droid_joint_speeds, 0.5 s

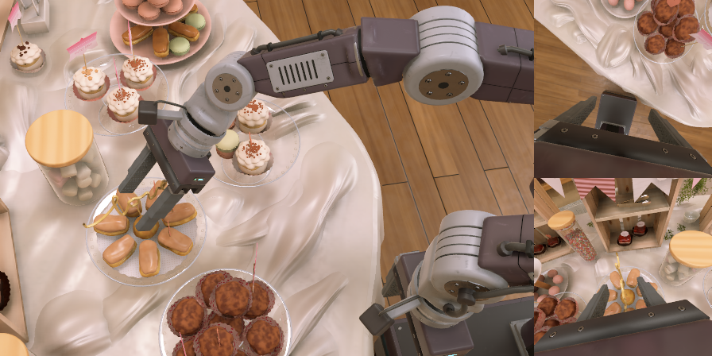R joints 14 73 41 35 36 -54, 735 -262 169, 61 19 -77, 30 -95 0, 60. L joints -27 30 99 0 51 27, 407 8 221, 0 0 -100, 0 -100 0, 110. Torso joints 680. Camera 637 171 974, -11 -48 -87, -98 18 3

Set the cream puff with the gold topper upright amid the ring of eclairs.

[0.09, -0.68, 0.74, 0.11, -0.01, -0.18, 0.46, 0.00, 0.00, 0.00, 0.00, 0.00, 0.00, 0.00, 0.000]
